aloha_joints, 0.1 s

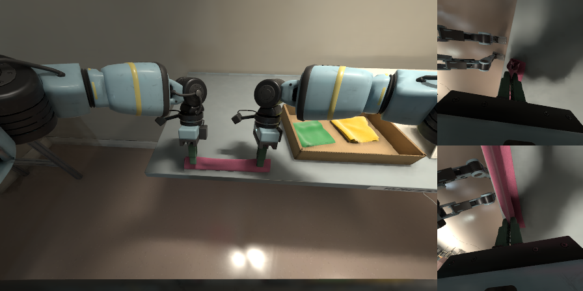R joints 131 24 -113 83 121 -85 -35, 498 -131 37, -39 3 -92, 92 -5 -39, 4. L joints 132 13 -115 74 -55 86 -41, 508 80 37, -39 2 -92, 92 -6 -39, 4. Torso joints 342. Base. Head 0 49. Camera 214 0 440, 66 0 -75, 0 -100 0
[2.297, 0.234, -2.010, 1.296, -0.965, 1.502, -0.720, 0.04, 2.287, 0.423, -1.966, 1.450, 2.115, -1.486, -0.611, 0.04, 0.342, 0.000, 0.000, 0.000, -0.001, 0.850]

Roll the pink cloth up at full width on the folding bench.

[2.241, 0.174, -2.002, 1.127, -0.905, 1.626, -0.801, 0.03, 2.252, 0.366, -1.980, 1.305, 2.203, -1.580, -0.693, 0.02, 0.342, 0.000, 0.000, 0.000, -0.001, 0.850]
